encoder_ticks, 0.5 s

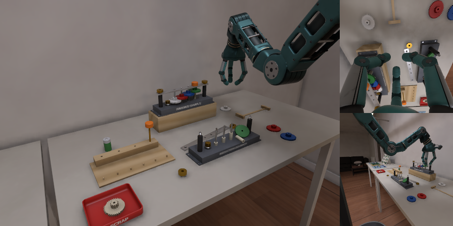R joints 8 30 93 -15 -86 -160, 574 -97 990, -1 0 -100, -85 52 1, 30, tips 0 -23 152, 20 12 152, -20 11 152. Torso joints 749. Base. Camera -151 546 1257, 83 -39 -40, -44 -90 -3
2139,2393,3106,1881,1066,222,30,0,-23,152,20,12,152,-20,11,152,749,0,0,2048

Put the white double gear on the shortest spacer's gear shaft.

2184,2549,2794,1889,1228,235,31,0,-24,153,20,11,152,-21,11,152,749,0,0,2048
